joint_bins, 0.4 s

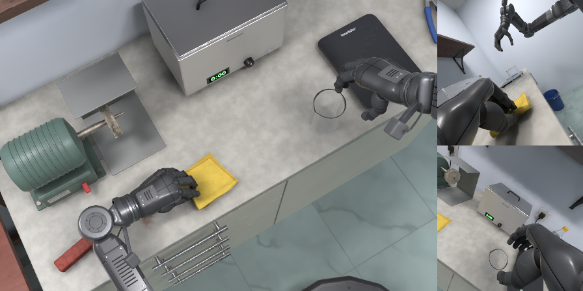R joints 111 48 -73 114 -105 83 -118, 494 -135 218, 12 14 -98, 98 13 14, 55, tips 15 12 124, 21 82 125, 4 82 125, -12 83 122, -28 85 109. L joints 56 31 -18 58 113 -97 -74, 546 207 23, -4 -64 -76, -3 77 -64, 0, tips 15 -35 125, 21 -50 126, 4 -48 125, -12 -47 122, -28 -49 110. Torso joints 237. Camera 244 265 1103, 32 -14 -94, -50 -87 -4

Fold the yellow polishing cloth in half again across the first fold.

128 128 128 128 128 128 128 148 128 128 128 128 128 128 128 128 128 128 128 128 128 128 128 142 137 105 143 106 130 145 64 128 145 130 129 110 130 128 113 129 128 115 128 128 113 128 128
